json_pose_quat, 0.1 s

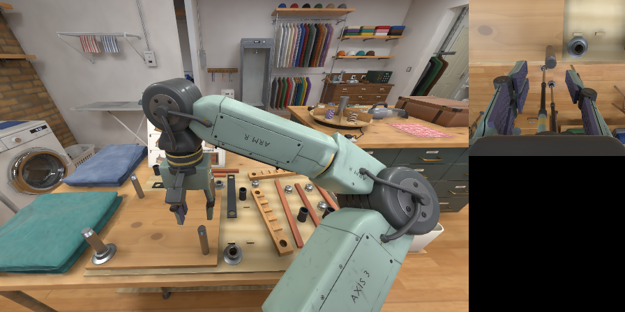R 499 -18 207, 0 1 -100, -31 -95 -1, 52. Base. Camera 242 -28 510, 81 -26 -52, -31 -95 0
{"arm": {"position": [0.499, -0.018, 0.207], "rotation": [0.003, -0.987, 0.159, -0.001], "gripper": 0.052}, "base": [0.000, 0.000, 0.000]}

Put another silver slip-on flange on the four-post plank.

{"arm": {"position": [0.482, -0.072, 0.188], "rotation": [-0.001, -0.987, 0.160, 0.001]}}
